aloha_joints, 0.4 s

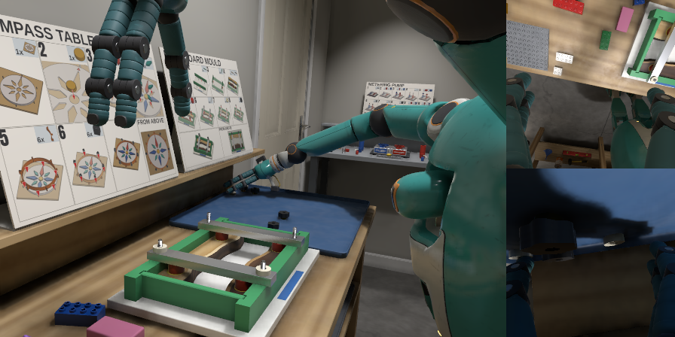R joints 55 87 -68 66 133 -8 -114, 616 -639 891, 83 -8 -56, 17 98 10, 126, tips 0 -75 145, 12 74 147, -12 75 147. L joints 116 79 -66 83 -71 116 -54, 470 337 1199, 0 0 -100, 0 -100 0, 126, tips 0 75 145, 12 -74 147, -12 -74 147. Torso joints 458. Base. Camera 298 702 1218, 19 -96 -19, -98 -20 5
[2.018, 1.382, -1.153, 1.455, -1.247, 2.021, -0.943, 1.00, 0.000, 0.075, 0.145, 0.012, -0.074, 0.147, -0.012, -0.074, 0.147, 0.959, 1.525, -1.183, 1.154, 2.318, -0.146, -1.985, 1.00, 0.000, -0.075, 0.145, 0.012, 0.074, 0.147, -0.012, 0.075, 0.147, 0.458, 0.000, 0.000, 0.000]

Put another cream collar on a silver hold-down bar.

[2.018, 1.381, -1.153, 1.454, -1.248, 2.021, -0.943, 1.00, 0.000, 0.075, 0.145, 0.012, -0.074, 0.147, -0.012, -0.074, 0.147, 0.955, 1.533, -1.188, 1.172, 2.316, -0.134, -1.975, 1.00, 0.000, -0.075, 0.146, 0.012, 0.074, 0.147, -0.012, 0.074, 0.147, 0.458, 0.000, 0.000, 0.000]
